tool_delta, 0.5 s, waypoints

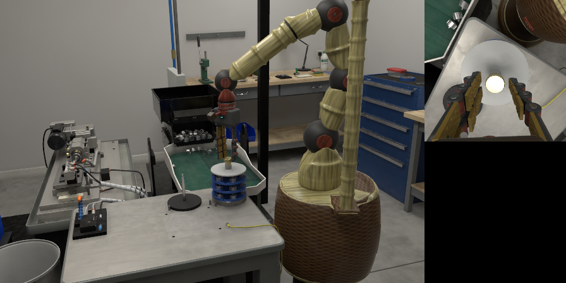R 38 504 1393, 0 100 0, 74 0 -67, 44. Base. Camera 690, -1 31 95, 100 4 0

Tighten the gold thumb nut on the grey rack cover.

R500500404500500500541 B500500500
